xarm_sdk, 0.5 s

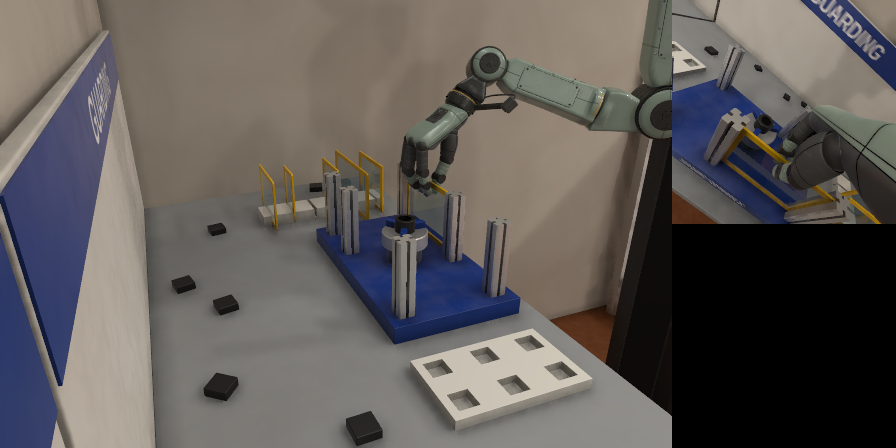R 484 -88 152, 5 -1 -100, 98 17 4, 0, tips 20 47 149, 28 65 150, 5 65 150, -16 63 146. Base. Camera 900 873 532, -20 -89 -41, -97 23 -4
arm.set_servo_cartesian([484.3, -88.1, 152.4, 177.4, 0.8, 99.9])
arm.set_gripper_position(0)
arm.move_thumb(19.9, 46.8, 149.0)
arm.move_index(28.1, 65.3, 150.5)
arm.move_middle(4.7, 65.5, 149.7)
arm.move_ring(-16.0, 63.2, 145.8)
base.move(0.0, 0.0, 0.0)

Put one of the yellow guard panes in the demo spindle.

arm.set_servo_cartesian([483.4, -87.9, 140.1, 177.4, 0.8, 99.9])
arm.move_thumb(18.9, 58.9, 145.0)
arm.move_index(27.3, 56.2, 147.2)
arm.move_middle(4.9, 64.1, 148.6)
arm.move_ring(-15.6, 60.4, 144.7)
base.move(-0.2, 0.0, 0.0)
